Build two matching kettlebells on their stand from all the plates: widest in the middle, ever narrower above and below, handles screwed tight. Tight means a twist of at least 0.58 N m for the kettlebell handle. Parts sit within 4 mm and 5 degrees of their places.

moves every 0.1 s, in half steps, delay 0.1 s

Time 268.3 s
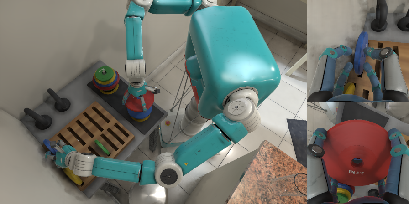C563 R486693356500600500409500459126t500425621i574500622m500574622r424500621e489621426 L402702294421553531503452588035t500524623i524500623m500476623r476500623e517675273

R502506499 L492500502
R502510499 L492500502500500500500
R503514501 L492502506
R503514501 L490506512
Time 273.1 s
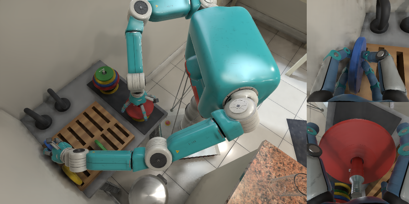C563 R486712356501600500409501459126t500414615i585500615m500586615r414500615e488632422 L395709299422554533503452588018t500515621i516500622m500484622r482500623e508672286

R502488499 L502488499
R502476499 L502480499
R504456500 L500470500
R504438500 L500462500t500480488m499532476r534500475
R504420500 L500452500
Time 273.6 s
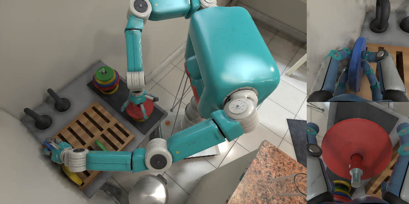C563 R486708356501600501409501459126t500414615i585500615m500586615r414500615e489630423 L395708299423555532503452588018t500515621i516500622m500483623r482500623e509672285

R504406503e507446510 L501452497
R501400502 L499450498
R498402501t500504503i497500502m500497503r503500503 L501446502
R495430498493500508500t500505504i497500503m500496503r504500503 L513442507
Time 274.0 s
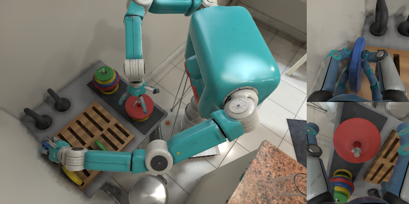C563 R486689356501600500409501459126t500414615i585500615m500586615r414500615e490619426 L395702299423555532503452587017t500514622i516500622m500484622r482500623e509669283

R489460497484500517500t500505504i497500503m500495504r505500504 L528434514t500480487i470499479m499531477e520510462
R489478497479500520500t500504503i496500503m500494504r506500504 L545438526i470499479m499531477
R490486498478500523500t500503501i496500502m500496502r505500502 L558446532i470499479m499531477
R491492496477498524500t500510504i485500506m500486506r515500506 L565456538i470499479m499531477
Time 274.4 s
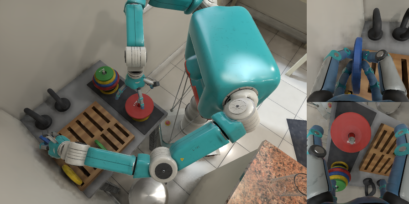C563 R483679355491599490410488459126t500420620i582500618m500581618r419500618e491613430 L400692302422554531502452588017t500515622i515500622m500484622r484500622e513671276

R491494496477498524500t500501500i497500502m500498501r501500501e502484529 L565456538m499531477r532499475
R489494497477498524500 L564458538m499531477r532499475
R486496496477498524500r495500498 L564458538m498531477r532499475
R486496494477498524500i502500499 L565456536i471499479m498531477r532499475
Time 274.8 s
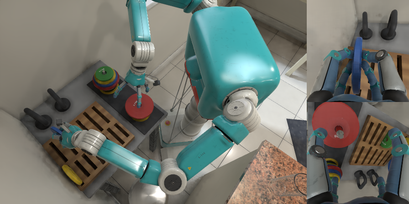C563 R479678353474593473414465462126t500424621i576500621m500576621r424500621e491609437 L413686310422554531502452588017t500515622i515500622m500484622r484500622e520674267

R486496496477498524500 L565458538i471499479m498531477
R486496496476498522500 L565458536i471499479m498531477r532499475
R486496496477498521500 L563458537i471499479m498531477
R485496497477498524500 L562456535i471499479m498531477
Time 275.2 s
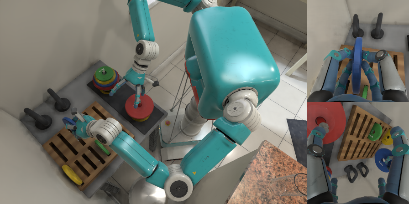C563 R475678351459581457422445469126t500422620i578500620m500578620r422500620e490610441 L427679317422554531502452588017t500515622i515500622m500484622r484500622e525675263

R486496496477498524500e488526516 L563456537i471499479m498531477r533499474
R486498494477500524500 L565458536i471499479m498531477r533499474
R486498494477500524500 L564460534i471499479m498531477r533499474
R486498494477498524500 L558464532i471499479m498531477r532499474
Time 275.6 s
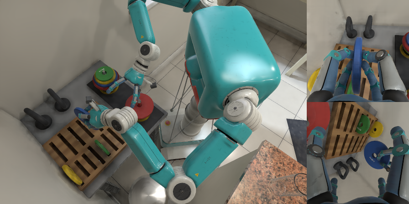C563 R471677350447564444434428480126t500422620i578500620m500578620r422500620e487616445 L440672325422554532502452588017t500515622i515500622m500484622r484500622e527675261

R486496494475498525500 L553462531i471499479m498531477r532499474
R486496496475498525500 L540468524i471499479m498531477r532499474
R486496496477498526500e490554512 L526478515i471499479m498531477r533499474
R484496495477498526500 L514484506i471499479m498531477r532499474
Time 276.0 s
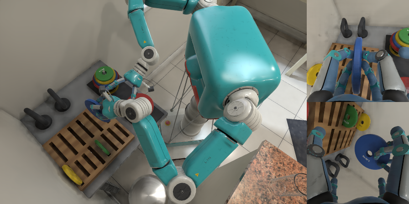C563 R467677348439543434447415494126t500422620i578500620m500578620r422500620e484628449 L450667331422554532502452588017t500515622i515500622m500484622r484500622e526674261

R485496492477498524500 Li471499479m498531477r532499474
R485498492477498524500 Li471499479m498531477r532499474
R486496494477498524500 Lm498531477r533499474
R488496495479500520500e502548504 Li471499480m498531478r533499474
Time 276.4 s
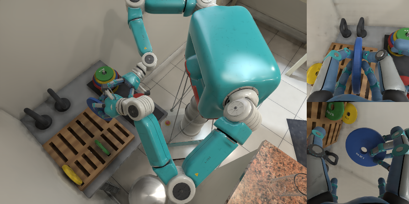C563 R463677347434520427463407508126t500422620i578500620m500578620r422500620e483641451 L451666332422554532503452588017t500515622i515500622m500484622r484500622e526673261

R492496498483500516500 Li471499480m498531478r533499474
R496496497489498513500 Li471499480m498531478r533499474
R499498498493498508500 Lt499480487i471499480m498531478r533499474
R500496500 Lt499480487i471499480m498531478r533499474
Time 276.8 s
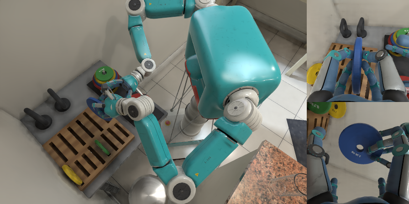C563 R460676346433502425475405520126t500422620i578500620m500578620r422500620e484650451 L451666332422554532503452588017t500515622i515500622m500484622r484500622e526673261

Lt499480487i471499480m498531478r533499474
Lt499480487i471499480m498531478r533499474
Lt499480487i471499480m497531478r533499474
Lt499480487i471499480m497531478r533499474
Lt499480487i471499480m497531478r533499474
Lt499480487i471499480m497531477r533499473
R505496502 Lt499480487i471499480m497531477r533499473
Lt499480487i471499480m497531477r533499473
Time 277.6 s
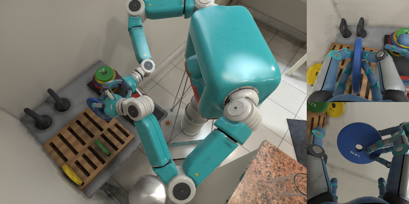C563 R460676346434500425476405521126t500422620i578500620m500578620r422500620e484651452 L451666332422554532503452588017t500515622i515500622m500484622r484500622e526673261

Lt499480487i471499480m497531477r533499473
R503496501 Lt499480487i471499480m497531477r533499473
Lt499480487i471499480m497531478r533499473
R502496499499500503500 Lt499480487i471499480m497531478r533499473
R499496498499498503500 Lt499480487i471499480m497531477r533499473
R490498494497492506500 Lt499480487i471499480m497531477r533499473
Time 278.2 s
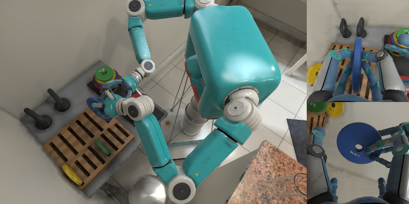C563 R460676345434500425477405521126t500422620i578500620m500578620r422500620e484651452 L451666332422554532503452588017t500515622i515500622m500484622r484500622e526673261

R481498490495486512500 Lt499480487i471499480m497531477r533499473
R479500486496482514500 Lt499480487i472499481m497531478r533499473
R478500485496482514500e501514502 Lt499480487i472499481m497531478r533499473
R479498482497486511500 Lt499480487i472499481m497531478r533499473
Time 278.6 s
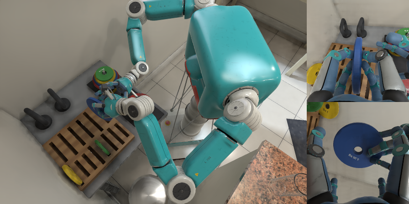C563 R455677343442492419482404522126t500422620i578500620m500578620r422500620e484654453 L451666332422554532503452588017t500515622i515500622m500484622r484500622e526673261

R482496480497492506500 Li472499481m497531478r533499473
R483494477497496504500 Li472499481m497531478r533499473
R485494472 Li472499481m497531478r533499473
R485492472 Li472499481m497531478r533499473
